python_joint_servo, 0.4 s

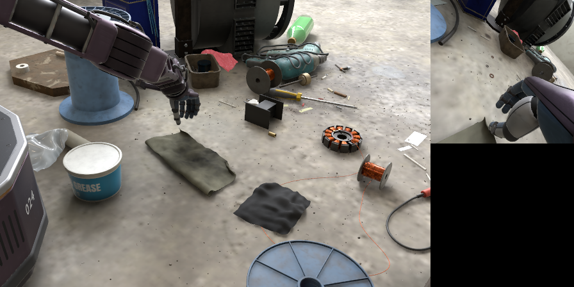R joints 18 58 -38 57 52 -25 28, 455 -524 54, 2 -1 -100, 90 -43 2, 22, tips 12 22 105, 18 57 105, 3 57 105, -11 57 102, -23 59 92. Torso joints 16. Camera -585 -496 636, 84 -10 -54, -11 -99 2
arm.servo_j([0.319, 1.015, -0.665, 0.988, 0.903, -0.429, 0.483])
arm.gripper.move(0.022)
arm.move_thumb(0.012, 0.022, 0.105)
arm.move_index(0.018, 0.057, 0.105)
arm.move_middle(0.003, 0.057, 0.105)
arm.move_ring(-0.011, 0.057, 0.102)
arm.move_little(-0.023, 0.059, 0.092)
torso.move(0.016)

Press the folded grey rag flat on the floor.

arm.servo_j([-0.173, 1.278, -0.378, 1.544, 0.497, -0.666, 1.278])
arm.gripper.move(0.030)
arm.move_thumb(0.012, 0.019, 0.105)
arm.move_index(0.018, 0.061, 0.105)
arm.move_middle(0.003, 0.061, 0.105)
arm.move_ring(-0.011, 0.062, 0.102)
arm.move_little(-0.023, 0.063, 0.092)
